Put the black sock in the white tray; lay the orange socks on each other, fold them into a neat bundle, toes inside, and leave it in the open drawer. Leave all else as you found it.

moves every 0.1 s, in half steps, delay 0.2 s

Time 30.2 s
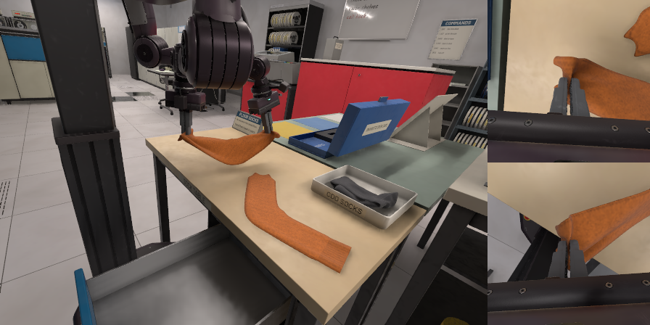C524 R455555431500600500597500477004e486495347 L525555450529596504431524432004e421497465

hold
hold
hold
hold
hold
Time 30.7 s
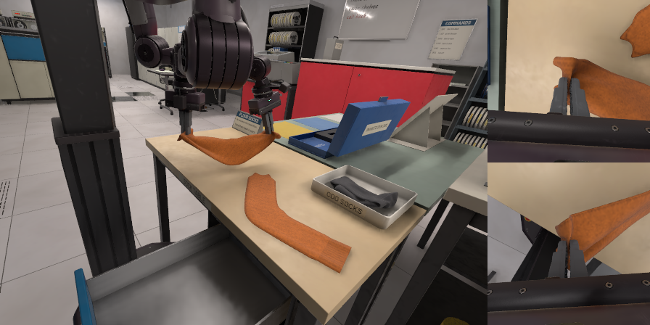C524 R455555431500600500597501477004e486495347 L525554450529596504431524432004e421497465

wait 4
R496520509 L496520509500500503500
R492542521 L494542523501500506500
R489550536 L490552535500500510500
R488550545 L487552542500500514500
R486550551 L486550549499500516500
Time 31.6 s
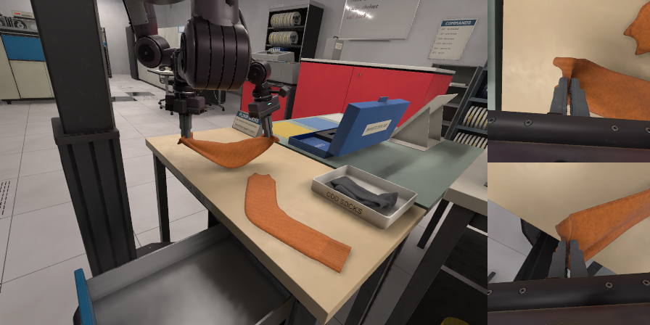C524 R454562434500600500597500477004e484497352 L525561453526596504430522432004e422497465

R486548551 L485548553499500519500
R487548547 L486550549498500520500
R488550538 L490550539498500520500
R492544526 L492546526497500518500
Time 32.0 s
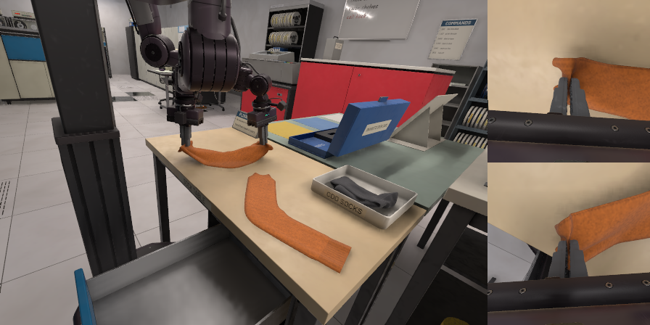C524 R451573446500600500597500477004e480499364 L522572465513599503428511432004e429496465

R494534515500500500514 L495536514497500515514
R493520507 L500522507
R492510501502500501524 L503508507499500502524
R490504500 L503504507500500500500
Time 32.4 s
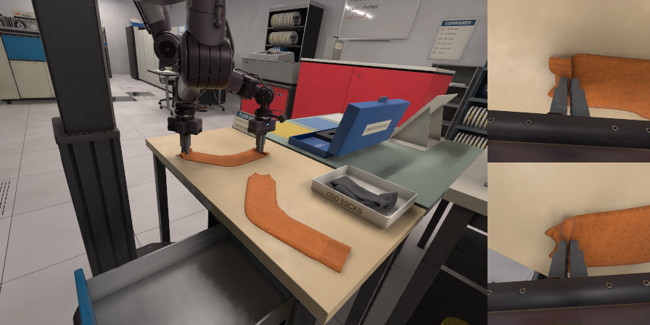C524 R450582451500600499597500477004e478499371 L521582470500600500427500431004e438492466

R490504500500500500525 L505504506500500500509
R490504500 L505504506
R493504500 L504504508
hold
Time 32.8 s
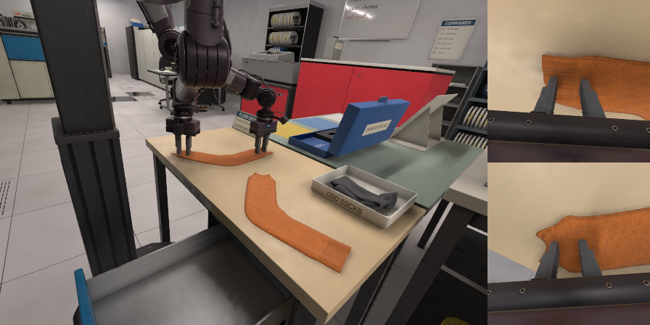C524 R447582452500600500597501477030e477499372 L522582471500600500427500432030e440491467

L497504500
hold
R498504496
R498498496 L496500499
R498476496 L496476499
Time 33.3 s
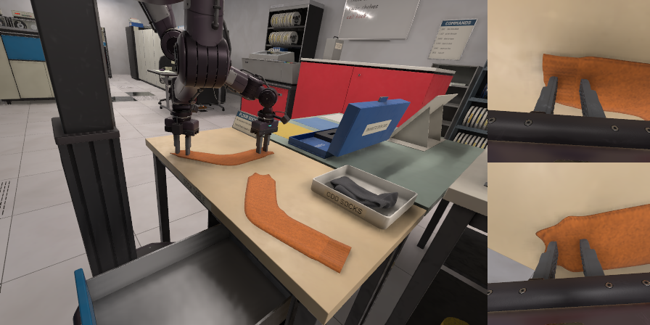C524 R447582452500600500597500477030e477499372 L523582472500600500427500432030e441491467

R502450494 L497450498500502500500
R513432482500502500500 L497432490501510498500
R526432467500504500500 L495430482501520498500
R538456453500506500500 L497452476501528496500
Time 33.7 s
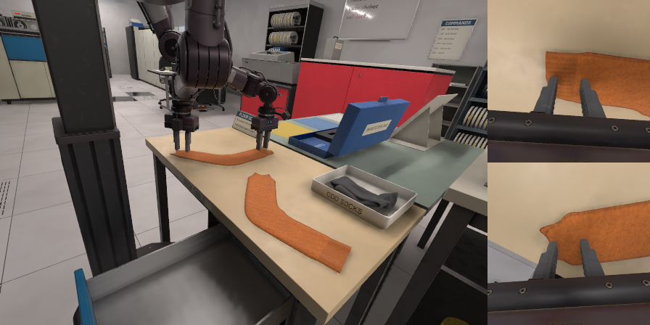C524 R447575452499600500597501476030e479499367 L523575472500600500426500433030e436493466

R547482447498506499500 L498482472501532496500
R548496446498506499500 L496496471501534496500
R547498447500506500500 L498498472501534496500
R545500446500506500500 L495498472501534496500
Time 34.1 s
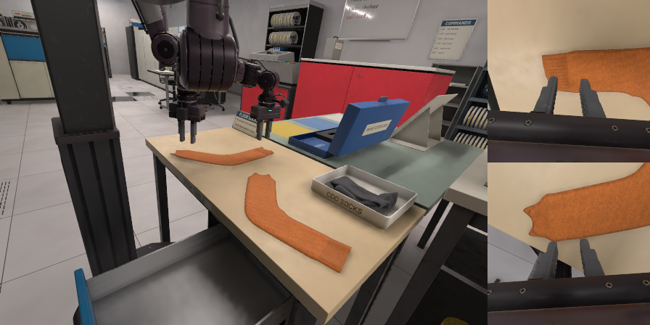C524 R456567442499600500596501472030e482498354 L522567466504600500413503450030e433494465

R545500446501506498500 L496496471502536494500
R545498446500506497500 L496496471502536494500
R547498447498506499500 L497496473501534496500
R546498449500508500500 L497498473501534496500
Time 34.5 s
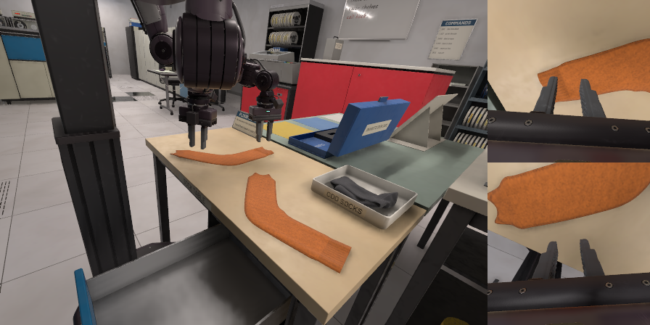C524 R467567430500600501595501468030e484494341 L522566460507600500403507476030e432495467

R544500448500508500500 L497498473502534494500
R544500448498506499500 L495498472502532494500
R544498448498506499500 L495498472503534495500
R545498446500506500500 L495496472503534495500
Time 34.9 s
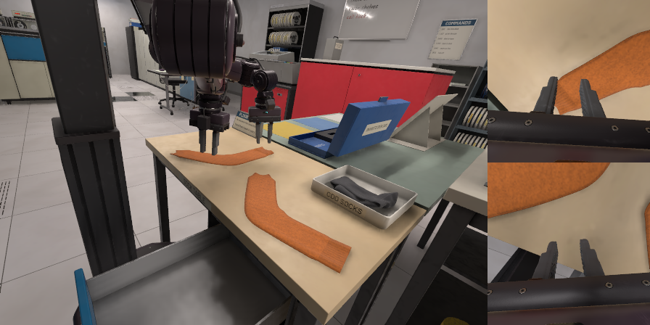C524 R478567419499600500593501463030e479489330 L522566454511599499401511502030e431494469

R546498449501506498500 L497496473505534493500
R546498449501506498500 L496496475505534493500
R546498449500506500500 L496498475503534495500
R543498449498506499500 L495498472503534495500e501498506
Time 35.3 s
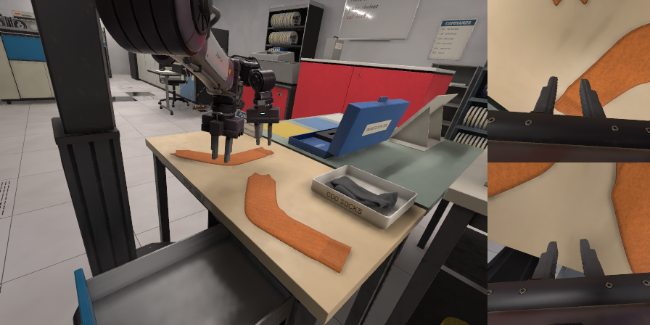C524 R488566407500600501591501459030e469483322 L521566448515599499405515528030e431494472

R546498449498506499500 L495496472505532493500
R547498447498508499500 L495496472505532493500
R544498448500508500500 L497496473506534495500
R546498449500506500500 L496498475506534495500
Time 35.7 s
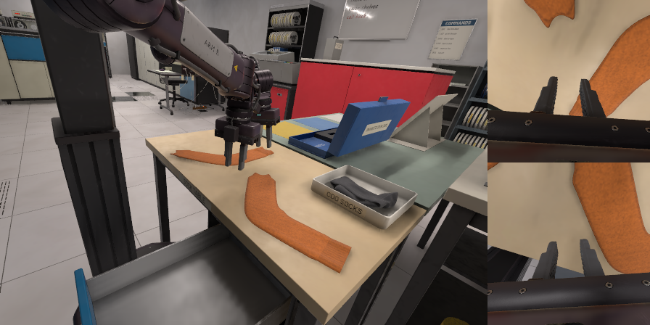C524 R499566395499600500589501454030e456480323 L521565442519598498416517552030e432493474

R544498448498506499500 L496498475506534495500
R546498449498506499500 L495498472506534495500
R546496449498506499500 L496496471507532493500
R546496449498506499500 L495496472507532493500
